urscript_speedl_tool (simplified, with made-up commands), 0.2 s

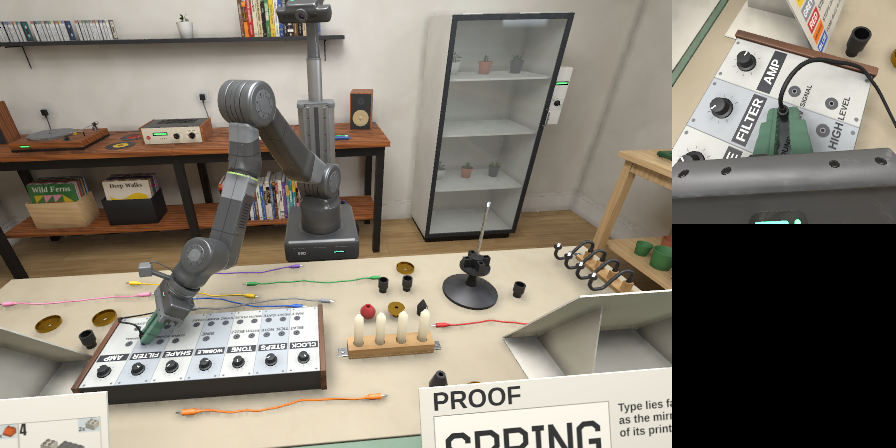R -432 590 556, -61 71 -35, -49 0 87, 10. Base. Camera 668, -1 49 87, 100 2 0

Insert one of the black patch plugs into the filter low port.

speedl(in_tool([0.000, 0.000, 0.000, 0.00, 0.00, 0.00]), a=5)
rq_move(196)
set_base([0.000, 0.000, 0.00])
